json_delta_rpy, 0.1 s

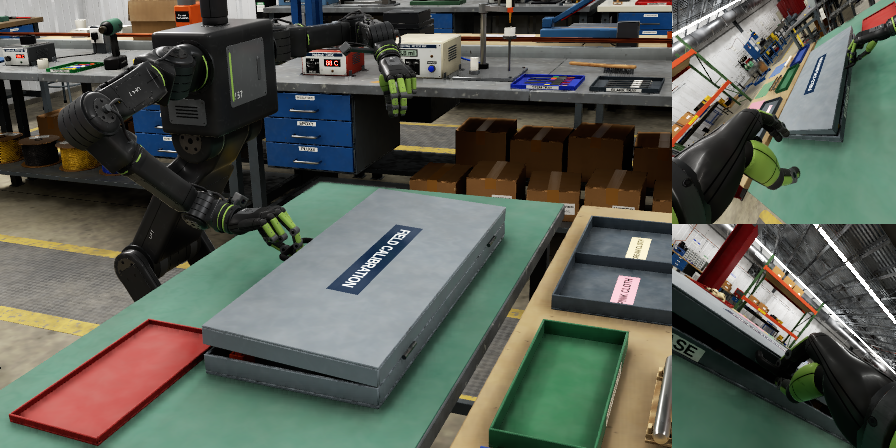R 410 -355 72, 70 0 -71, 71 0 70, 0, tips 14 38 123, 25 50 125, 6 50 124, -10 43 56, -22 42 51. L 417 154 244, 17 -19 -97, -62 74 -26, 50, tips 15 -15 124, 24 -79 125, 6 -80 125, -10 -41 66, -21 -39 59. Base. Camera 1189 -1685 679, -43 84 -34, 90 44 -5

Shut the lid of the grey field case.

{"right": {"position": {"x": 0.0, "y": -0.3, "z": -3.8}, "rotation": {"roll": 0.0, "pitch": 0.2, "yaw": -0.1}}}
